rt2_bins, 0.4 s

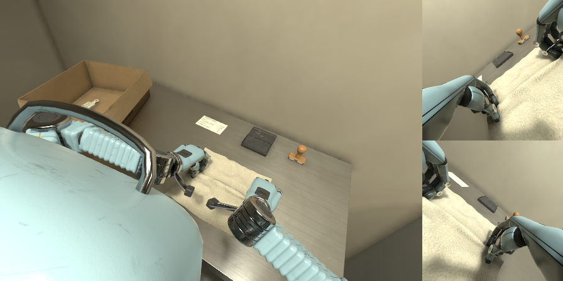R 503 -77 915, 1 0 -100, 100 0 1, 19, tips 16 72 126, 25 107 126, 7 109 127, -11 106 123, -28 109 106. L 500 132 916, 2 0 -100, -100 -1 -2, 19, tips 16 -74 126, 25 -108 127, 7 -110 127, -11 -107 122, -28 -110 106. Camera 135 -91 1462, 66 33 -68, 51 -85 9

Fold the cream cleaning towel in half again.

0 127 128 128 128 128 128 234 128 130 129 128 126 128 128 126 128 128 126 128 128 126 128 128 128 127 128 128 128 234 128 125 128 128 132 128 128 132 128 128 130 128 128 131 128
